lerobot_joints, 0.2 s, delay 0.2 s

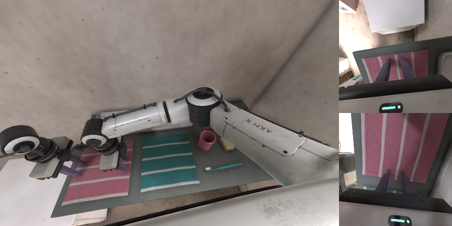R joints 77 -15 -101 74 80 -80 4, 348 153 16, -1 0 -100, 100 -6 0, 37. L joints 97 72 -124 118 -101 65 -45, 360 346 17, 0 0 -100, 100 -5 0, 34. Torso joints 379. Base. Head -11 49. Camera 147 -14 545, 65 -12 -75, -18 -98 0
{"right_j1.pos": 77.1, "right_j2.pos": -15.3, "right_j3.pos": -101.1, "right_j4.pos": 73.8, "right_j5.pos": 80.3, "right_j6.pos": -79.6, "right_j7.pos": 4.4, "right_grip.pos": 29, "left_j1.pos": 97.4, "left_j2.pos": 71.8, "left_j3.pos": -124.4, "left_j4.pos": 117.5, "left_j5.pos": -101.4, "left_j6.pos": 65.1, "left_j7.pos": -45.5, "left_grip.pos": 27, "t1.pos": 379.0, "forward.pos": 0.0, "left.pos": 0.0, "turn_left.pos": 0.0, "pan.pos": -10.6, "tilt.pos": 48.7}

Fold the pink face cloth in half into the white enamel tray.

{"right_j1.pos": 76.7, "right_j2.pos": -15.3, "right_j3.pos": -101.4, "right_j4.pos": 73.6, "right_j5.pos": 79.8, "right_j6.pos": -79.1, "right_j7.pos": 4.7, "right_grip.pos": 27, "left_j1.pos": 96.9, "left_j2.pos": 71.6, "left_j3.pos": -124.5, "left_j4.pos": 117.2, "left_j5.pos": -101.7, "left_j6.pos": 64.4, "left_j7.pos": -45.5, "left_grip.pos": 27, "t1.pos": 378.6, "forward.pos": -0.1, "left.pos": 0.0, "turn_left.pos": 0.0, "pan.pos": -10.5, "tilt.pos": 48.7}
